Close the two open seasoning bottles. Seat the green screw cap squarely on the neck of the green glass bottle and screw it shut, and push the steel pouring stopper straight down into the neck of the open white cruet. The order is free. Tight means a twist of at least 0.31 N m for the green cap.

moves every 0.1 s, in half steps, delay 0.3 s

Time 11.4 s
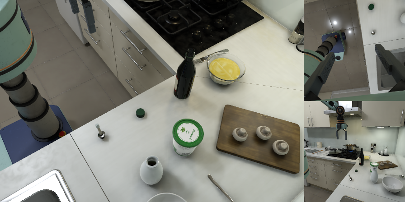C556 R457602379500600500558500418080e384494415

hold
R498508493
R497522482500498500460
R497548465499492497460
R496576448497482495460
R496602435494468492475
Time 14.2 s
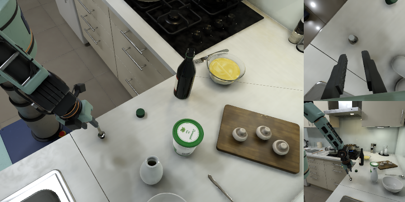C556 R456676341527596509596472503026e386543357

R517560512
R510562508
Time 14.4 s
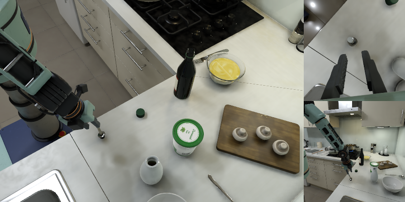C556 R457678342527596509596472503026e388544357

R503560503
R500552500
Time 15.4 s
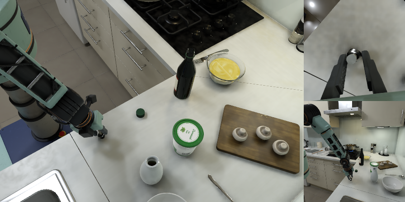C556 R460694344527596509596473503026e394558355

hold
hold
hold
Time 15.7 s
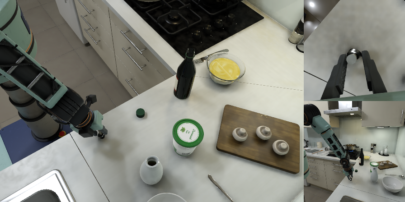C556 R460694344527596509596473502026e394558355

hold
hold
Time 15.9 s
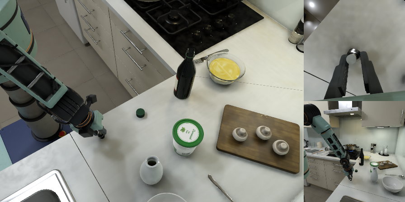C556 R460694344527596509596473502010e394558355

R500484500
R503464497
R511434491
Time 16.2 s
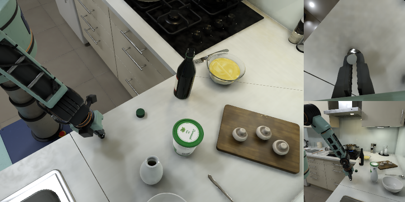C556 R460694344527596509596473502007e394558355

R520410484
R535394470500506500500
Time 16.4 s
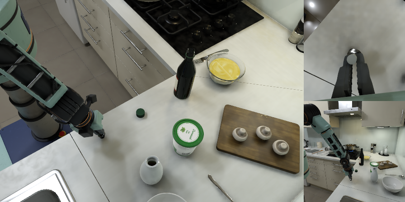C556 R460693344527596509596473502007e394557355

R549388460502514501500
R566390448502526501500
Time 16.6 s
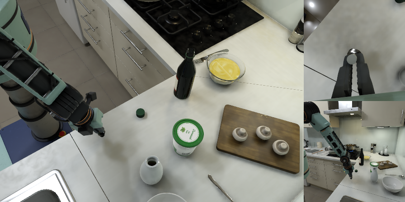C556 R461688343527596509596472502007e394554356

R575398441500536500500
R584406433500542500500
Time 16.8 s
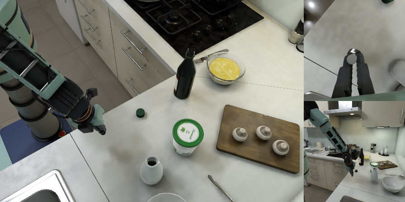C556 R463682342527596509596472502007e392549357

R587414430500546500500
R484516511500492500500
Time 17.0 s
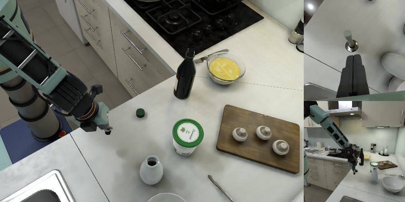C556 R469671337528596507596473494000e393546359

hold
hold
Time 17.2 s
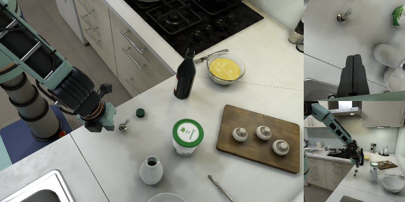C556 R475664332528596504595473483000e395543362

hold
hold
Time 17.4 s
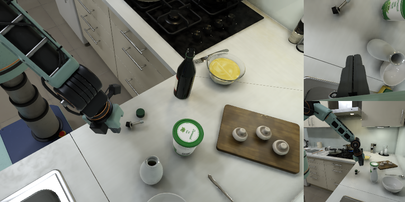C556 R477664331528596503595473481000e398543364

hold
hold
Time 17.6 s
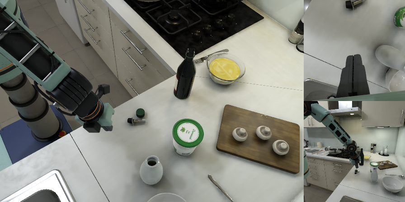C556 R472667334528596505595473487000e395544361

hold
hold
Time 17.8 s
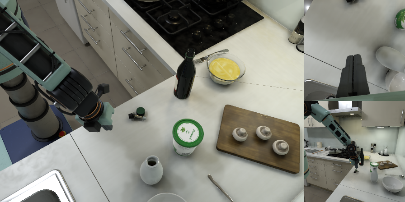C556 R472668335528596505596473489000e395544361

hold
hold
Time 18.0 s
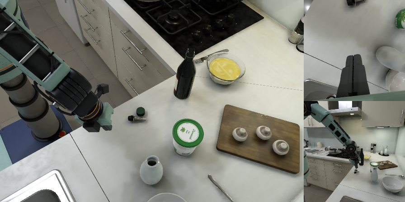C556 R472668335528596506596473489000e395544361

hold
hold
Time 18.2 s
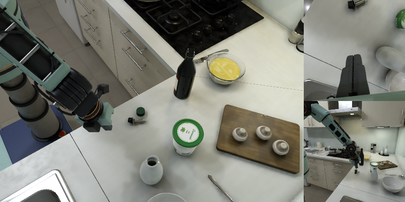C556 R472668335528596506596473489000e395544361

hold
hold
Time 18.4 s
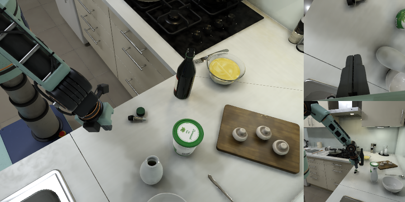C556 R472668335528596506596473489000e395544361

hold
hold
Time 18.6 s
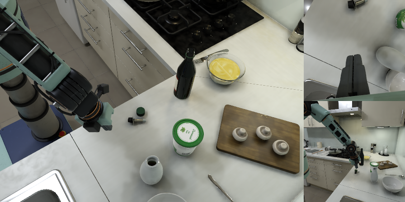C556 R472668335528596506596473489000e395544361

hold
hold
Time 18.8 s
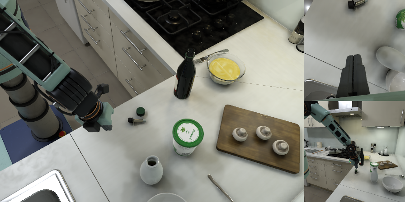C556 R472668335528596506596473489000e395544361

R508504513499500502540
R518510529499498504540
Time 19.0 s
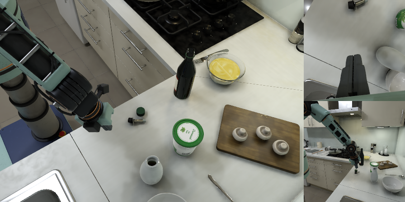C556 R472668335528596506596473489000e395544361

R532524555498494512540
R542536575496490520540
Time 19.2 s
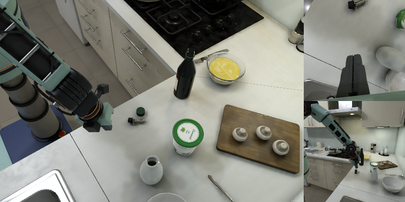C556 R472668335528596506596473489000e395544361

R550550590492486529540
R553558600490484535536
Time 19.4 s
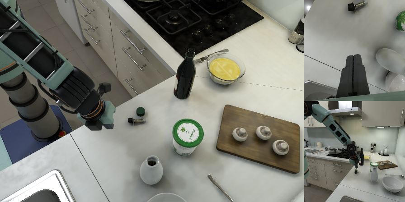C556 R473669337527596505596474489000e396544362

R556560603489484534500
R555556601490486530500
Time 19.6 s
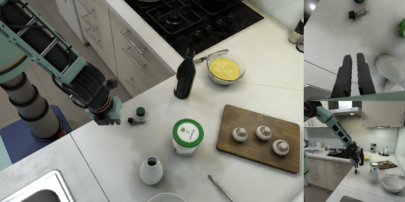C556 R476671341523597505597477491009e401545365

R552550591493490521500
R546540577496494513500
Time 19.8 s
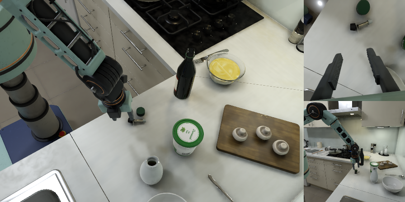C556 R480676349514599504599486496045e411548372

R535530558
R527520541
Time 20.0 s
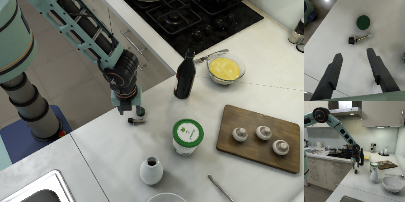C556 R484680357505600502600495500045e419552379

R515512526
hold
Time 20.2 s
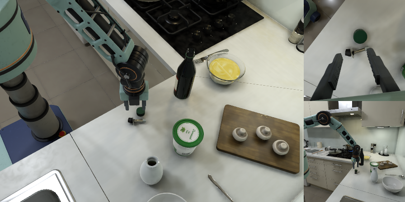C556 R489685365500600500600500503045e425556384

hold
hold
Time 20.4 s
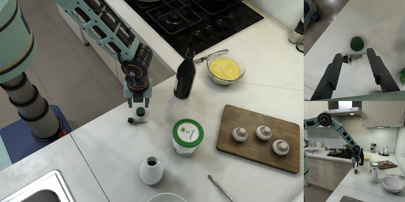C556 R491686367500600500600500503045e427558387

hold
R501514496
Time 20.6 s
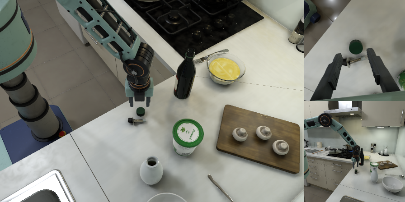C556 R492687369499600500600501503045e428559388

R504530493
R504546493
R504552495
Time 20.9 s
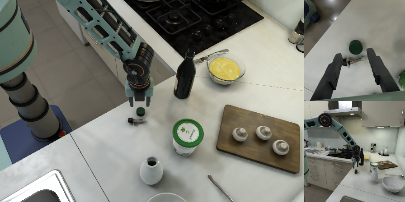C556 R492687369500600500600500503045e428559388

R501548498
R500542500
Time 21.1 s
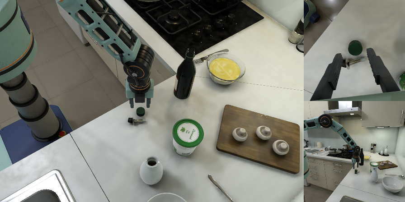C556 R492689368500600500600500503045e429561388

R500530500
R500520500500500500460
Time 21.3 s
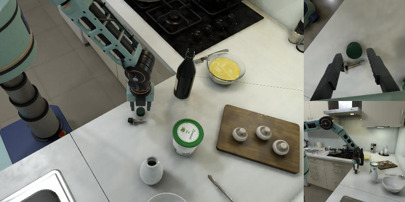C556 R492692368499600500600501503045e429565388

R501508498501500498460
R500504500501500498460
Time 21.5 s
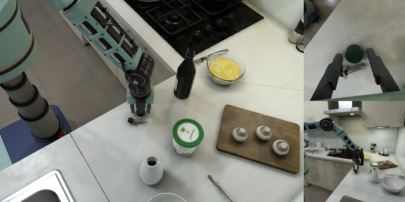C556 R492697368499600500600501503045e430568387

hold
R500500500
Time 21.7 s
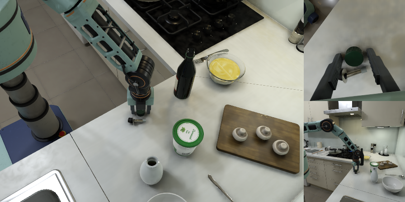C556 R492698368499600500600501503045e430569387

R500498500500500500469
hold
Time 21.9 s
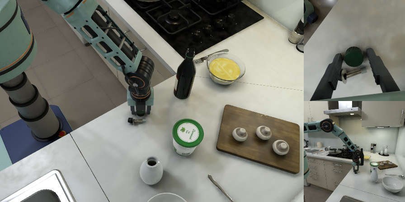C556 R493699368500600500600500503039e430570387

hold
hold
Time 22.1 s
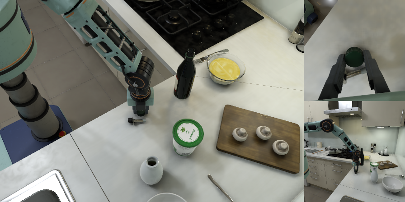C556 R493699368500600500600500503030e430570387

hold
R500484500
R500464500
R502430501
R505402504
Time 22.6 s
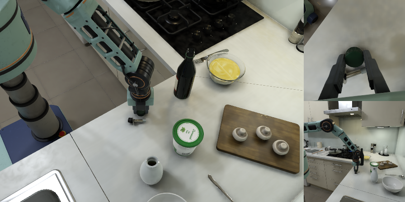C556 R493699368500600500600500503030e430570387

R512382508
R519370513
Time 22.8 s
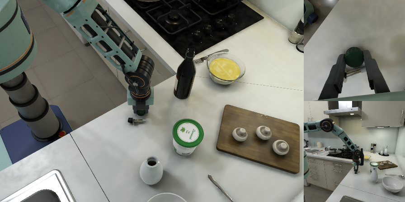C556 R493697368500600500600500503030e430568387

R526366517500496500500
R535364522500490500500
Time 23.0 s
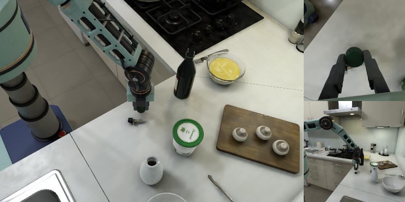C556 R493692368500600500600500503030e429563387

R541368529500476500500
R551370532500464500500
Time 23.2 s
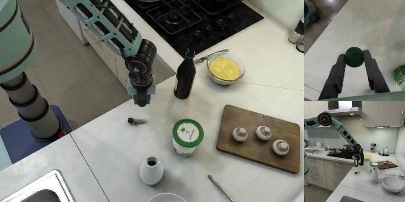C556 R494681369501600500600499503030e428556388

R559376537499454502500
R568382542500450500500
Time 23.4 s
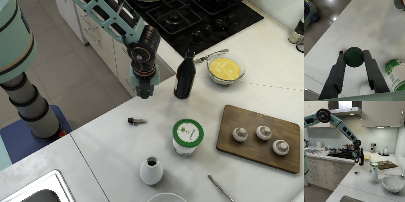C556 R496673370501600500600499504030e426550390

R577390547500448500500
R582398551500448500500
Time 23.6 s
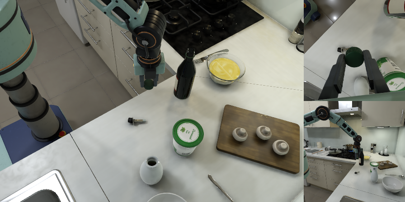C556 R500660373501600500599499513030e425545392

R589410555500450500500
R591422556500456500500
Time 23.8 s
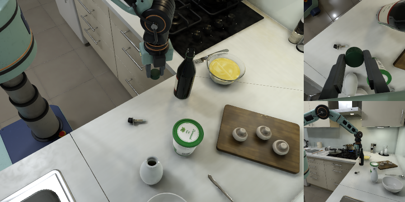C556 R505650376500600500597500526030e425543394

R585440554500468500500
R577456547500480500500
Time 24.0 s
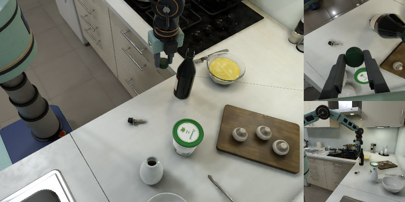C556 R512642379500600500592500539030e427543396

R559472537
R544486527
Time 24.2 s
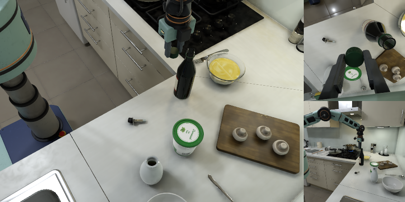C556 R519635384500600500586500551030e430547400

R524494516
hold
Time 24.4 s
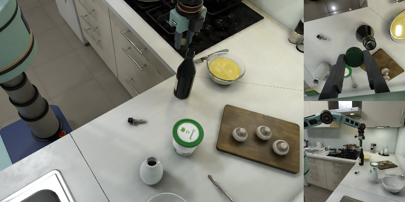C556 R525631388500600500582500557030e434553404

hold
hold
